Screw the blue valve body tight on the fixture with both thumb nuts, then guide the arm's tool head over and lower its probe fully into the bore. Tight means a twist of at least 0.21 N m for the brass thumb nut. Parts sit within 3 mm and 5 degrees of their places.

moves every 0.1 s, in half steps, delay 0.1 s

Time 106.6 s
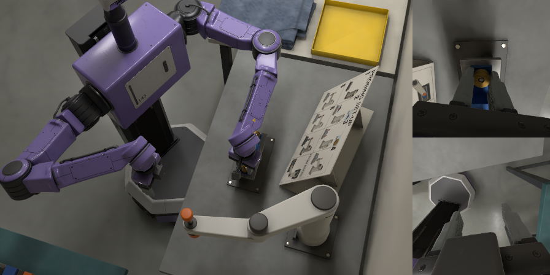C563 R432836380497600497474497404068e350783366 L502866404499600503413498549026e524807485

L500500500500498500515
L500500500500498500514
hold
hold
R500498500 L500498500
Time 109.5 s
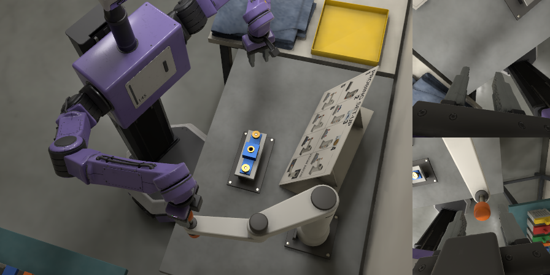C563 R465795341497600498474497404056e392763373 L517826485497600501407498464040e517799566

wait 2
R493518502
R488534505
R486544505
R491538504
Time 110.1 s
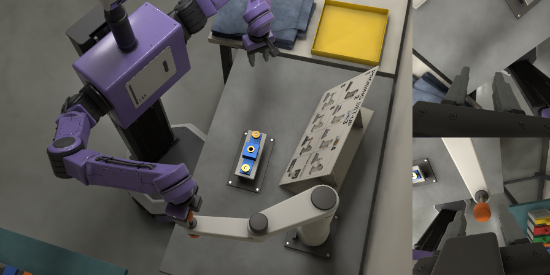C563 R464797342497600497474497404056e390764372 L517826486497600502407498464040e517799566

R495524503
R499514504
R499504502
hold
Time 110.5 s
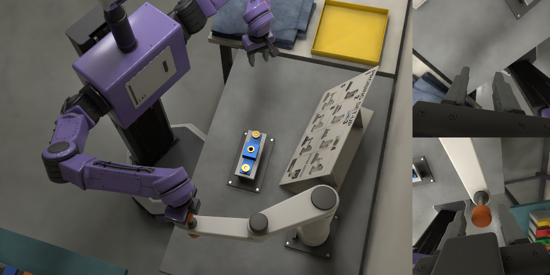C563 R463802342497600498474497404056e387765370 L517826485497600502407498464040e517799566

hold
R500500500500500500460
R500500500500500500460
R500500500500500500460
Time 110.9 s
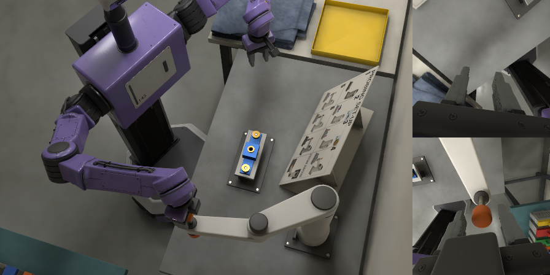C563 R463802342497600498474497404051e386765370 L517826485497600502407498464040e517799566

R500500500500500500490
R500500500500500500490
R500500500500500500490
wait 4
R500500515500506500500e494502498
R500502531500512500500
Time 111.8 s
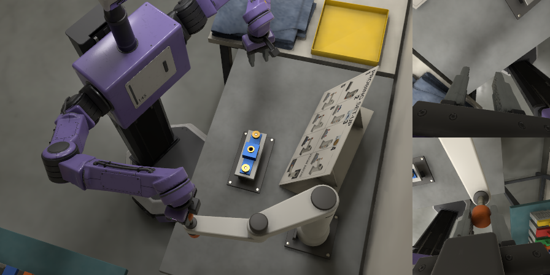C563 R463802342497600497473497404032e386765370 L517826485497600502407498464040e517799566

R498502551500520500500
R498500566500526500500
R503500580500530500500
R509498589500534500500
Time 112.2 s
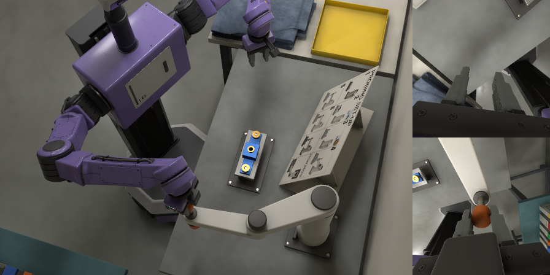C563 R463803350497600498462497408032e384764371 L517826485497600502407498464040e517799566

R515498595500536500500e498470522
R519498598500538500500e506470524
R525498598500538500500e515470527
R529496597500538500500e522466533
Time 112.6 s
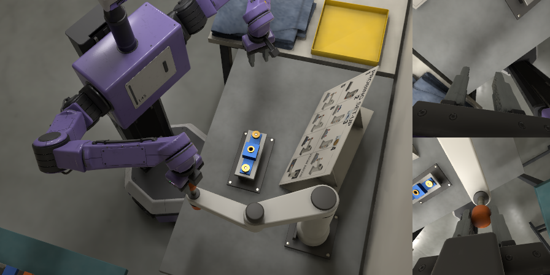C563 R465803366497600498441497419032e383759374 L516826485497600502407498464040e517799566

R534498594500538500500e529466537
R537498593500538500500e534466541
R541498592500538500500e542466545
R546498589500538500500e547468548
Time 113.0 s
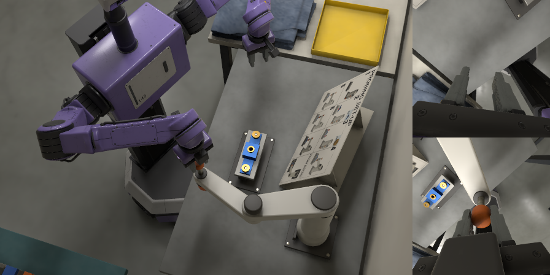C563 R470803381496600499424497436032e386753380 L516826485497600502407498464040e517799566

R551498587500538500500e552472552
R556498584500538500500e557476555
R561498581500538500500e561480558
R563498580500538500500e565486559
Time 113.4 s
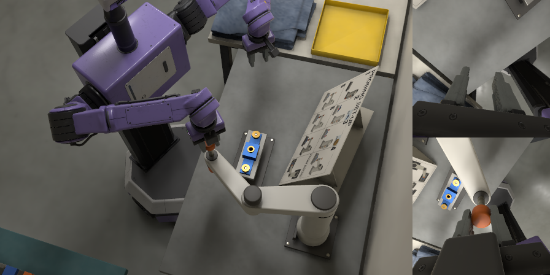C563 R479803396496600500410497456032e395748389 L516826485497600502407498464040e517799566

R567498574500538500500
R566498568500538500500
R566498560500536500500
R566498555500536500500
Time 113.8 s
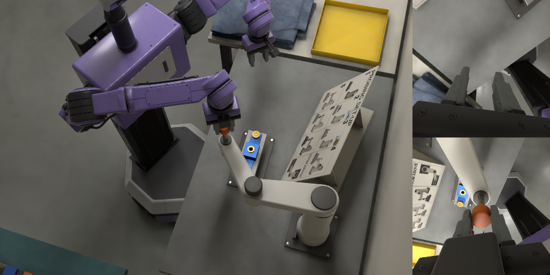C563 R491802409496600502402496482032e408746402 L517826485497600502407498464040e517799566

R562500546501532498500
R558500539501528498500
R550500530501524498500
R541500524499518498500e539522523
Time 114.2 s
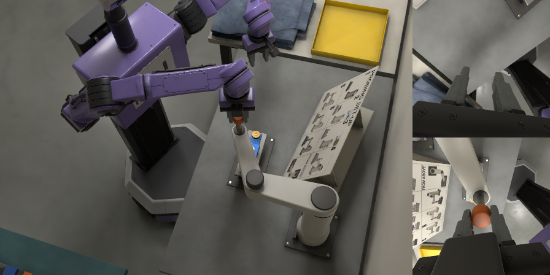C563 R500802416496600503400496499032e416748409 L517826485497600502407498464040e517799566

R529500516499512498500e527516514
R520500512501508498500
R513500506501504498500
R509500505
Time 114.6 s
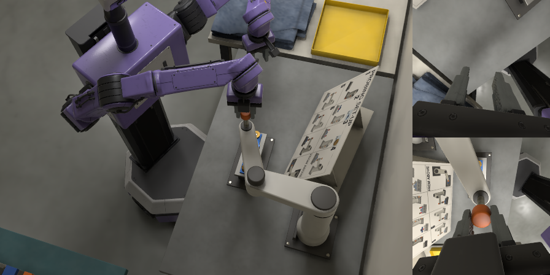C563 R504802419496600502400496508032e422751413 L516826485497600502407498464040e517799566

hold
hold
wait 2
R506502502501500498500
R508504502501502498500
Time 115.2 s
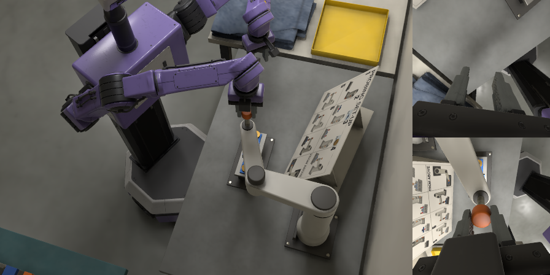C563 R505802419496600503400496508032e423752413 L516826485497600502407498464040e517799566

R512508503501504498500
R512510503501504498500
R510514503
R506514502
